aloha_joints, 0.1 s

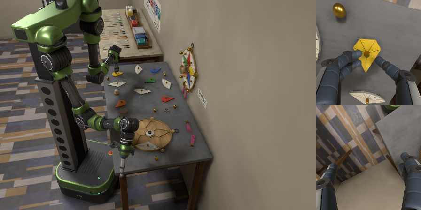R joints 20 18 101 -38 -101 -123, 520 -450 973, 0 0 -100, 0 100 0, 126, tips 0 -75 146, 12 74 147, -12 74 147. L joints 85 -12 115 -25 -72 -140, 73 580 854, 0 0 -100, -55 84 0, 27, tips 0 23 145, 12 -22 146, -12 -21 147. Torso joints 668. Base. Camera 839 -1263 2110, -15 75 -64, 97 23 4
[1.475, -0.209, 2.013, -0.431, -1.251, -2.446, 0.21, 0.000, 0.023, 0.145, 0.012, -0.022, 0.146, -0.012, -0.021, 0.147, 0.346, 0.308, 1.768, -0.664, -1.757, -2.148, 1.00, 0.000, -0.075, 0.146, 0.012, 0.074, 0.147, -0.012, 0.074, 0.147, 0.668, 0.000, 0.000, 0.000]

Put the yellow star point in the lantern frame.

[1.470, -0.209, 1.992, -0.441, -1.243, -2.431, 0.22, 0.000, 0.023, 0.145, 0.012, -0.021, 0.147, -0.012, -0.021, 0.147, 0.346, 0.308, 1.768, -0.664, -1.757, -2.148, 1.00, 0.000, -0.075, 0.146, 0.012, 0.074, 0.147, -0.012, 0.074, 0.147, 0.668, 0.000, 0.000, 0.000]
